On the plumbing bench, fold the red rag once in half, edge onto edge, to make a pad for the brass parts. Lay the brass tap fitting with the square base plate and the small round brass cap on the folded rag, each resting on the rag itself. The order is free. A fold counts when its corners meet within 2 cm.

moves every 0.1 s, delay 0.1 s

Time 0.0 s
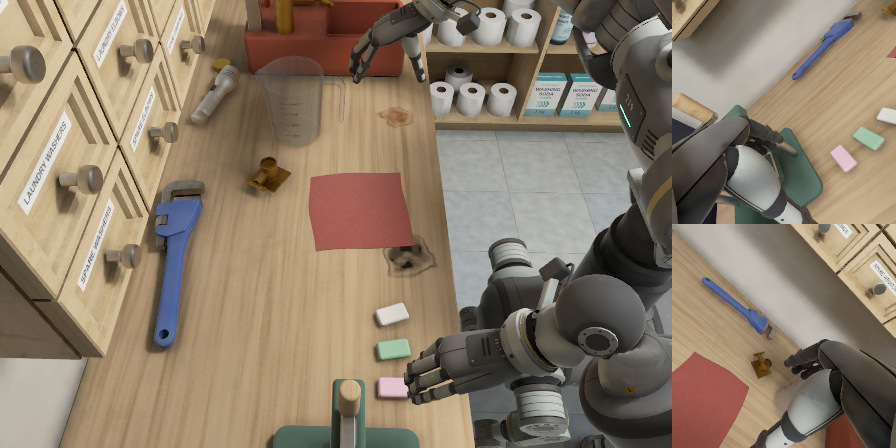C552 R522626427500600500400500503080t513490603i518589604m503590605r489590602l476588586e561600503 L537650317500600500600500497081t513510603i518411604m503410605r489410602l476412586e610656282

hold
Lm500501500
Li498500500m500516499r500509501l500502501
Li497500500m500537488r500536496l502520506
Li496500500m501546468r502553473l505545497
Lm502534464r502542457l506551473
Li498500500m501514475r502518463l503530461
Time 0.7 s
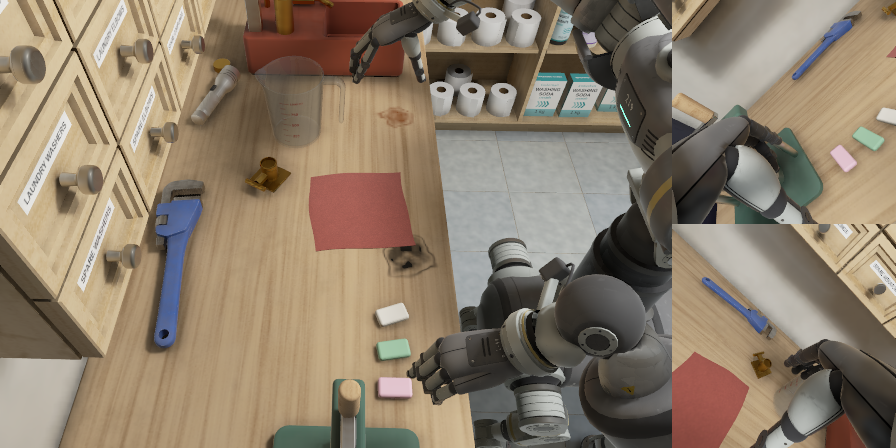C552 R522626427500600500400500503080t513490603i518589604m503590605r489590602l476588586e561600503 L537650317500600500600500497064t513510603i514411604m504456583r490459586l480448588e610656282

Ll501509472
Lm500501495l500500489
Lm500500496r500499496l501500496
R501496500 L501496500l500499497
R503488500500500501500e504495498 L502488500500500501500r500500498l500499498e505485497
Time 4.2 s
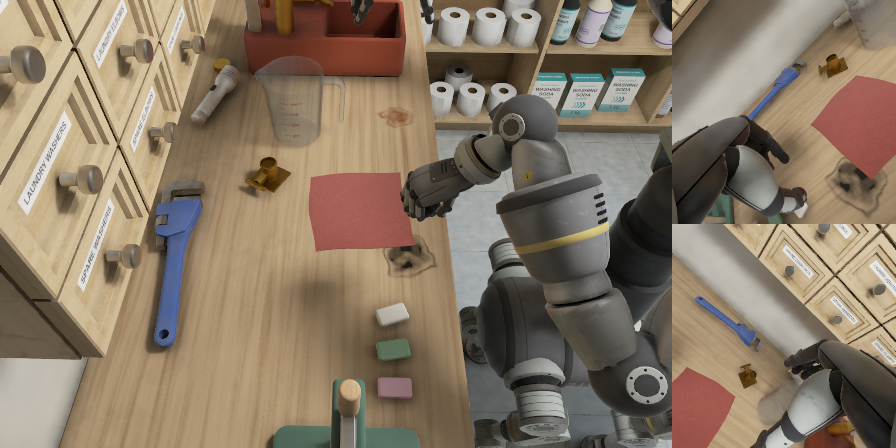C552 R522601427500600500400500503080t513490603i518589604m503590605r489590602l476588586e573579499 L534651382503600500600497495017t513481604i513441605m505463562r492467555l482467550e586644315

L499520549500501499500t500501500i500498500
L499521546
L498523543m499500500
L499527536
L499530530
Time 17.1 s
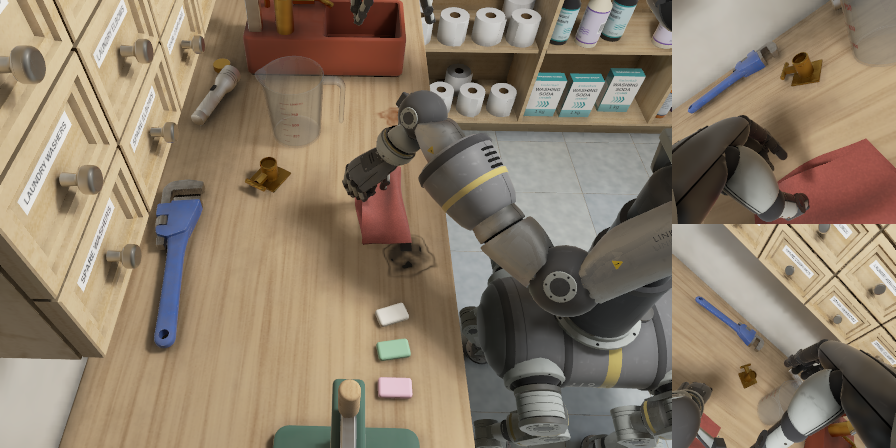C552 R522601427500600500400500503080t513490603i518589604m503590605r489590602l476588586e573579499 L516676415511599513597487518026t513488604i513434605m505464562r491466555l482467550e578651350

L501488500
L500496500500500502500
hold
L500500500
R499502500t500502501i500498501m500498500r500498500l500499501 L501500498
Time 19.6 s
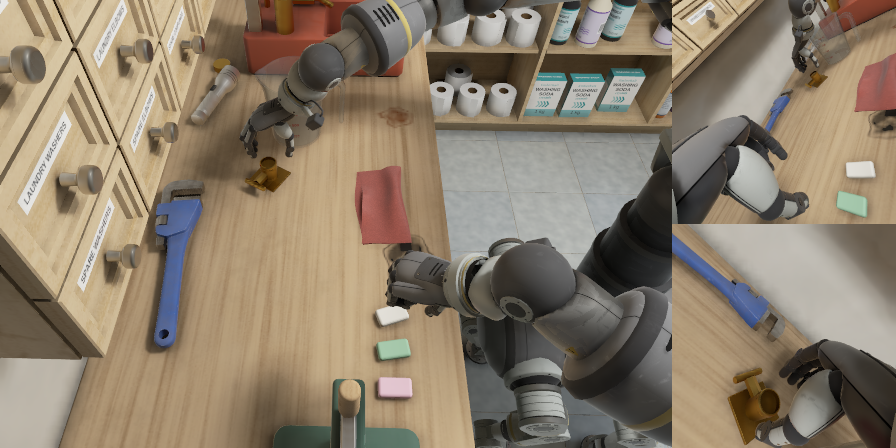C552 R471673433500600500400500503051t513508605i518571605m503572605r490572602l477574592e562614470 L526645341492599507580511441025t513487604i513434605m505464562r492466555l482467550e611621282

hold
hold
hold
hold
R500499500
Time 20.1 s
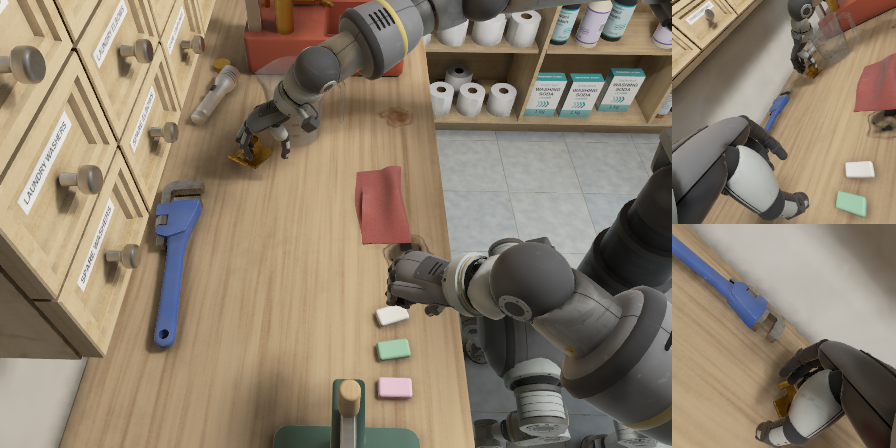C552 R470673433500600500400500503051t513508605i518571605m503572605r490572602l477574592e562614468 L526645341492599507580510441025t513487604i513434605m505464562r492466555l482467550e611621282

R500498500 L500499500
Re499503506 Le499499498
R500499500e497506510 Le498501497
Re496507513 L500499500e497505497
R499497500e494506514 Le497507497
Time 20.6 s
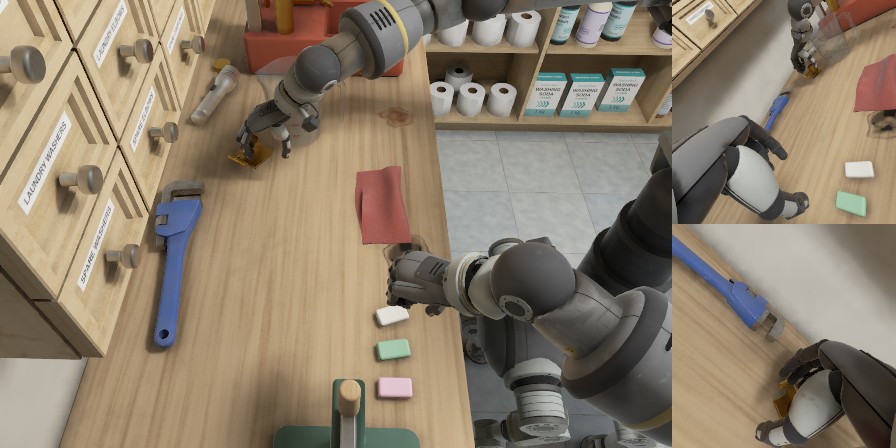C552 R470673433500600500400500503051t513508605i518571605m503572605r490572602l477574592e562616470 L526645341492599507580510441025t513487604i513434605m505464562r492466555l482467550e611621282

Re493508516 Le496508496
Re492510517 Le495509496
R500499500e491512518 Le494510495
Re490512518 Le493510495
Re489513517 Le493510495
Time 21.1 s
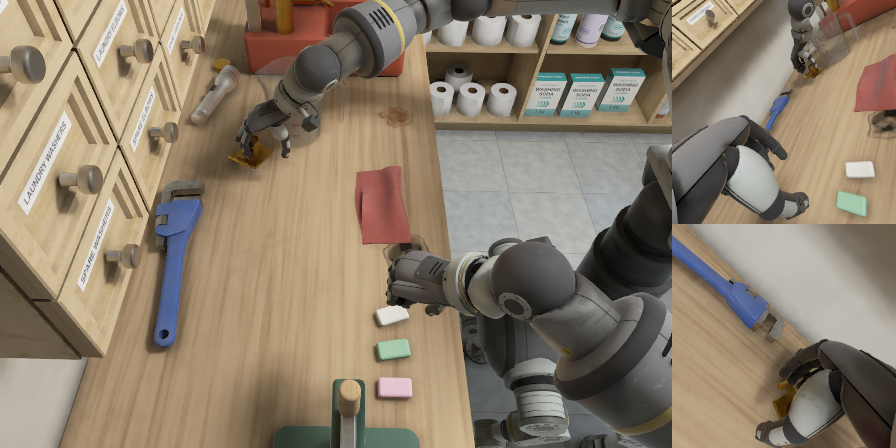C552 R470673433500600500400500503051t513508605i518571605m503572605r490572602l477574592e558621479 L526645341492599507580510441025t513487604i513434605m505464562r492466555l482467550e608626280

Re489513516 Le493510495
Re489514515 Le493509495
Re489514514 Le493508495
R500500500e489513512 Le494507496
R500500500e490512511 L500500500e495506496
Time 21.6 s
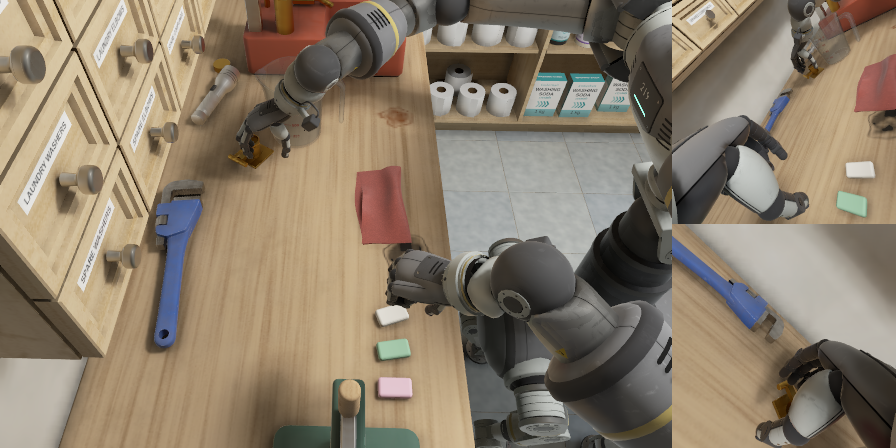C552 R470673433500600500400500503051t513508605i518571605m503572605r490572602l477574592e552628487 L526645341492599507580510441025t513487604i513434605m505464562r492466555l482467550e604631277

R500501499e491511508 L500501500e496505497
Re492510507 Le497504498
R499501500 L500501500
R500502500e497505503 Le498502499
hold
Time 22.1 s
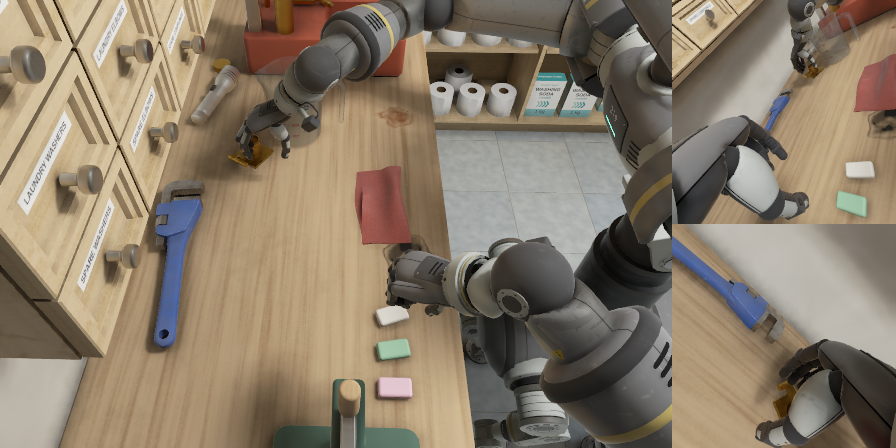C552 R470673433500600500400500503051t513508605i518571605m503572605r490572602l477574592e547634491 L526645341492599507580510441025t513487604i513434605m505464562r492466555l482467550e602633276

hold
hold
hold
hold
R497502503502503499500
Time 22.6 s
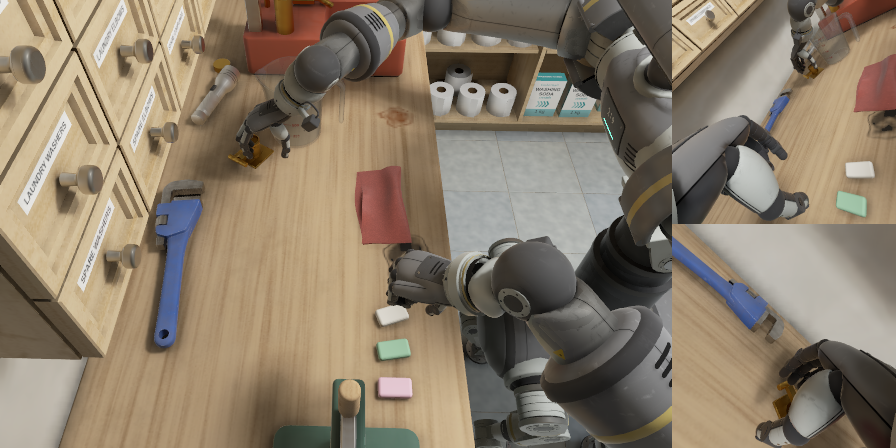C552 R470673433500600500400500503051t513508605i518571605m503572605r490572602l477574592e547634492 L526645341492599507580511441025t513487604i513434605m505464562r492466555l482467550e602633276

R495501507504507499500
R493499510505510499500
R491500512506512498500
R490500513508513497500
R490500514508514497500
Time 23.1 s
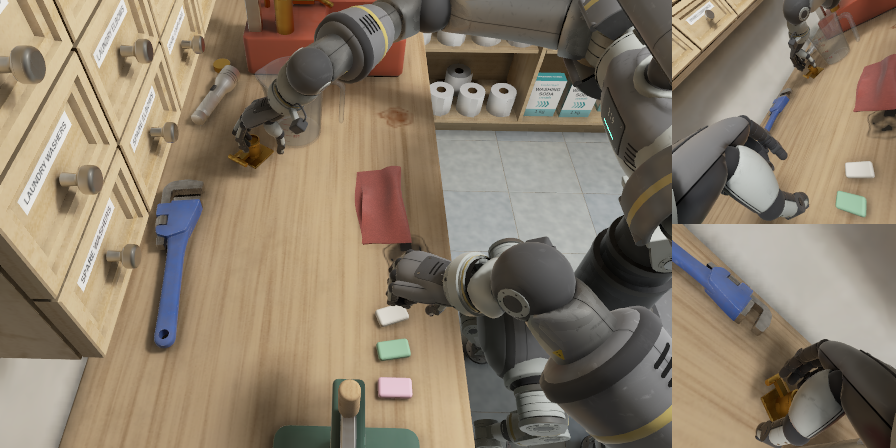C552 R467673437502600507401501517051t513508605i518571605m503572605r490572602l477574592e545632488 L526645341492599507580510441025t513487604i513434605m505464562r492466555l482467550e602633276

R490500514508514498500
R489500514508514498500
R489501514508513498500
R490503513507513498500
R492503511506511498500
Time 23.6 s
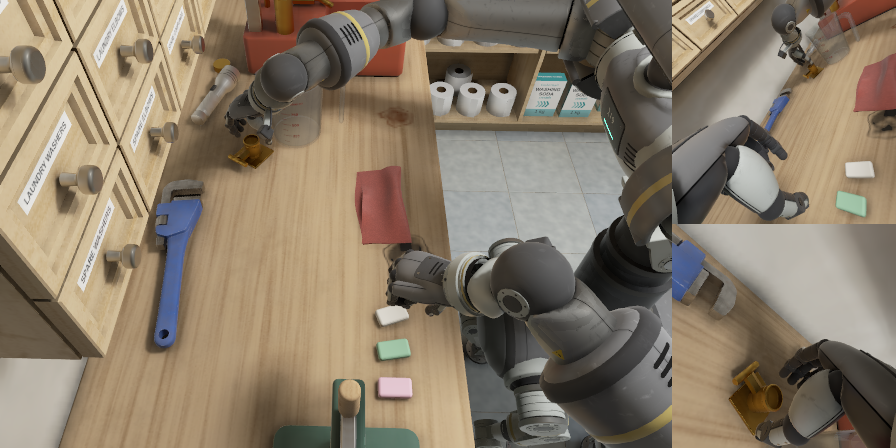C552 R462673445511597520409502541051t513508605i518571605m503572605r490572602l477574592e541630477 L526645341492599507580510441025t513487604i513434605m505464562r492466555l482467550e602633276

R494503508505508499500
R497501505503504499500
hold
R500500500
hold
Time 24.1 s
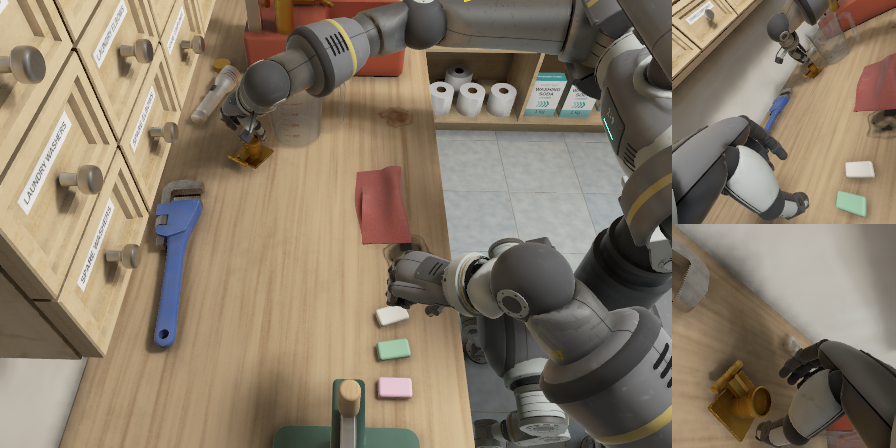C552 R459674449516596525415501553051t513508605i518571605m503572605r490572602l477574592e539629470 L526645341492599507580510441025t513487604i513434605m505464562r492466555l482467550e602633276

hold
hold
R500506502
R500512503
R501517503
R501518503
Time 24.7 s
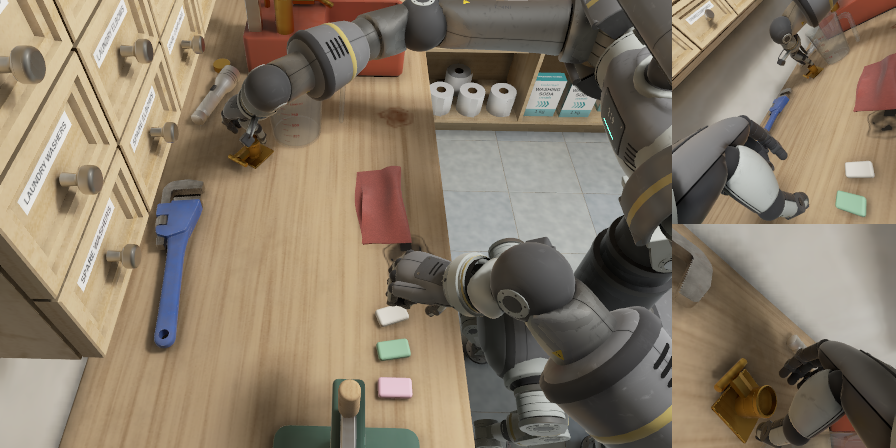C552 R459677450516596525415500552051t513508605i518571605m503572605r490572602l477574592e539630471 L526645341492599507580510441025t513487604i513434605m505464562r492466555l482467550e602633276

R500516501
R500512501t500502500i500498500m500498500r500498500l500498500
R500508500t500505500i500494500m500495500r500495500l500495500
R500504500m500495500r500495500l500495500
Rt500504500i500495500m500495500r500495500l500495500
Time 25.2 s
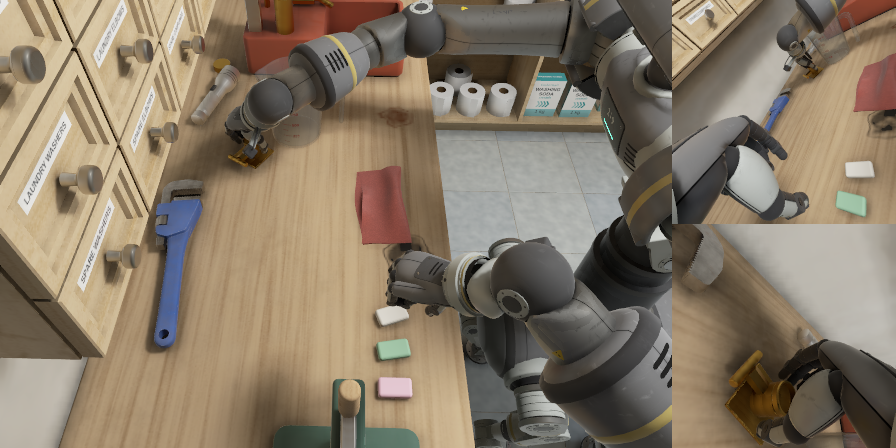C552 R459684451516596525415501552045t513510605i518567605m503568605r490569602l477570592e539634471 L526645341492599507580510441025t513487604i513434605m505464562r492466555l482467550e602633276

Rt500504500i500495500m500495500r500495500l500495500
Rt500504500i500495500m500495500r500495500l500495500
Rt500504500i500496500m500495500r500495500l500495500
Rt500504500i500496500m500495500r500495500l500495500
Rt500505500i500496500m500495500r500495500l500495500
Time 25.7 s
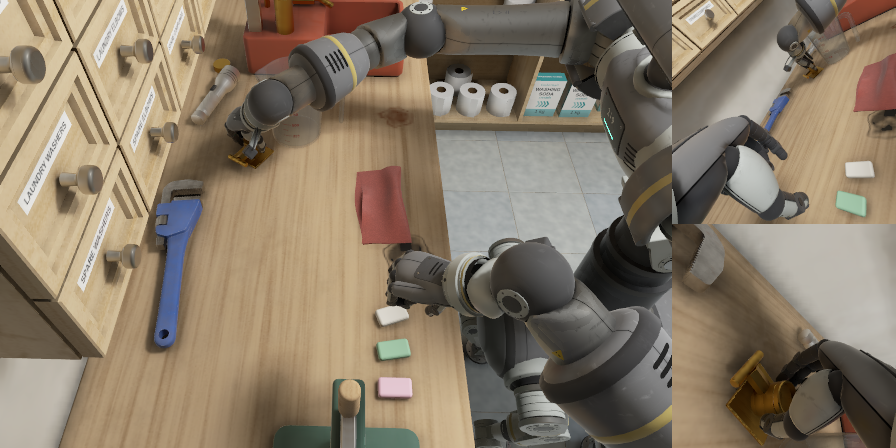C552 R459684450516596525415501552032t513516605i518560605m503561605r490561602l477562592e539634471 L526645341492599507580510441025t513487604i513434605m505464562r492466555l482467550e602633276

Rt500500499i500496500m500495500r500495500l500495500
Ri500501500m500495500r500495500l500495500
Rt500503500i500499500m500499500r500496500l500496500
Rt501515498i500494499m500498499r500497500
Rt502524494i500489497m500496498
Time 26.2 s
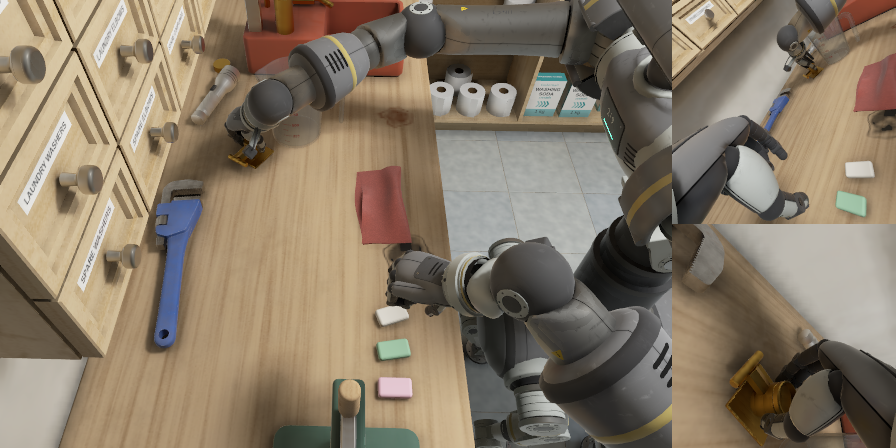C552 R459684450516596525415501552028t513516605i518559605m503556606r490553602l477555592e539634471 L526645341492599507580510441025t513487604i513434605m505464562r492466555l482467550e602633276

Rt501520495i500490498
R500500500t502521494i499488497m500494498
R502494499m500493497
R505486496500499500500t502521493i499487496
R512480487500496500500t502523493i500486496
